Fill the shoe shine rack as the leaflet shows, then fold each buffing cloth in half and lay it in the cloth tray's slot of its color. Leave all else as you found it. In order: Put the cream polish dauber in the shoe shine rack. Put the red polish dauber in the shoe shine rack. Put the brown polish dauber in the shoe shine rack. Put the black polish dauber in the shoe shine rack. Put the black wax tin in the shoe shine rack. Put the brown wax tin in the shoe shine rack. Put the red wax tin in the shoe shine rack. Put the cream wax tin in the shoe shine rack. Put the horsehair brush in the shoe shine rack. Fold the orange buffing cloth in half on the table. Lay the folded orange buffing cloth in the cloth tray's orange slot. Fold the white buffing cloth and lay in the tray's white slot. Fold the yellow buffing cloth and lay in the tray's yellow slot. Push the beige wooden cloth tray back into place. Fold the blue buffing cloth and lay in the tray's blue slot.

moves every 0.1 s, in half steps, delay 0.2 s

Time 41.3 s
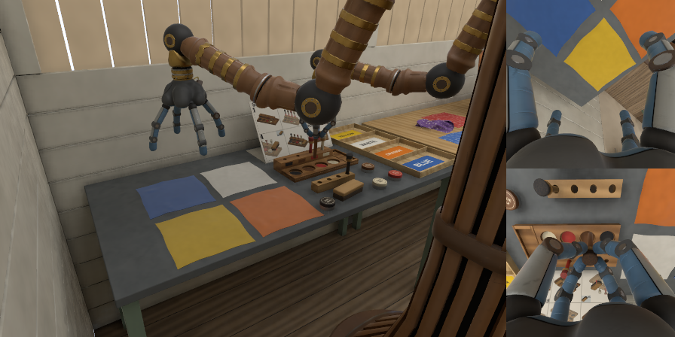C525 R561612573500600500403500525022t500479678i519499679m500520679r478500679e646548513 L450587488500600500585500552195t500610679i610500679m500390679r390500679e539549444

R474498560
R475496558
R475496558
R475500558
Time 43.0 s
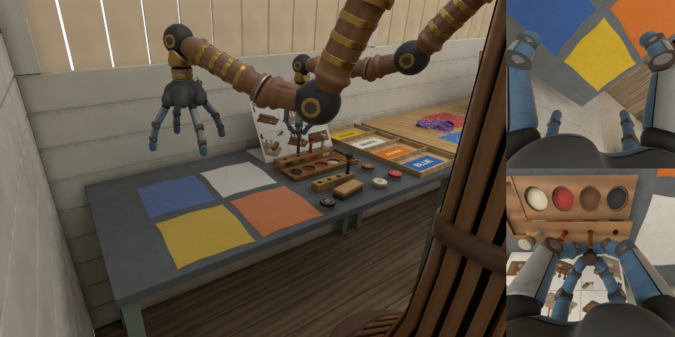C525 R549619598500600500403500525022t500479678i519499679m500520679r478500679e629535532 L450587488500600500585500552195t500610679i610500679m500390679r390500679e539549444

R503510498
R503510498
R502508499
R502508499
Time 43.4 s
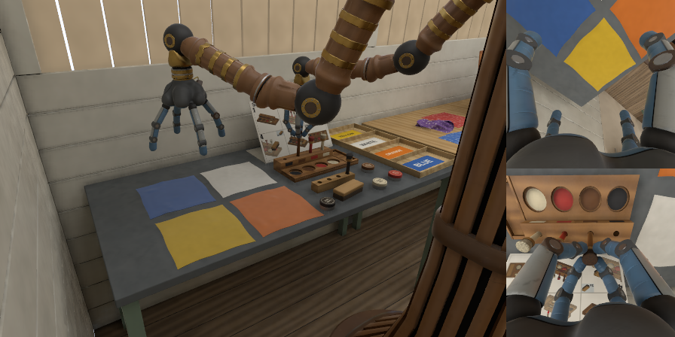C525 R549621598500600500403500525022t500479678i519499679m500520679r478500679e629534532 L450587488500600500585500552195t500610679i610500679m500390679r390500679e539549444

R503510498
R503510498i486500493m501486493r516501492
R503510498
R503508501
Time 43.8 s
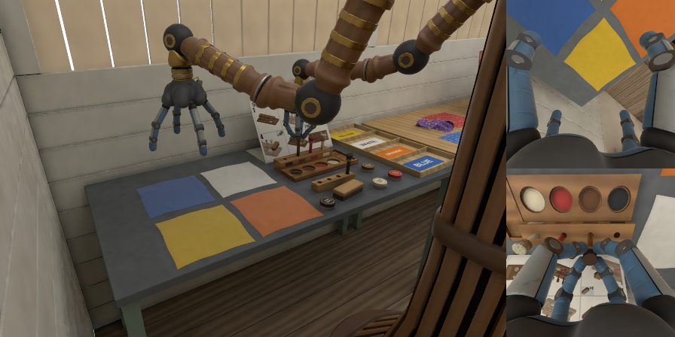C525 R549624598500600500403500525022t500479678i519499679m500520679r478500679e629534533 L450587488500600500585500552195t500610679i610500679m500390679r390500679e539549444

R503508501
R503508501
R503508498
R503508498
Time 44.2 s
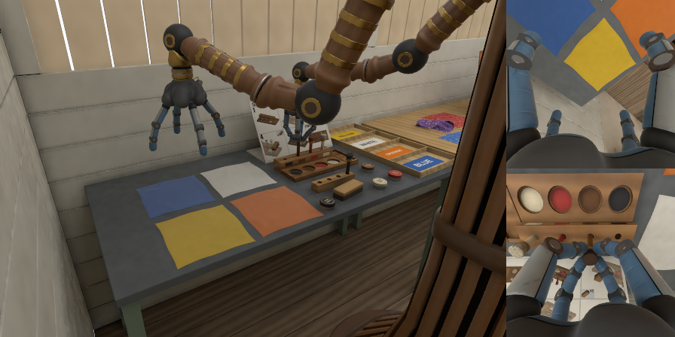C525 R549626598500600500403500525022t500479678i520499679m500520679r478500679e628533533 L450587488500600500585500552195t500610679i610500679m500390679r390500679e539549444

R503510498
R502508499
R503508498
R503508498
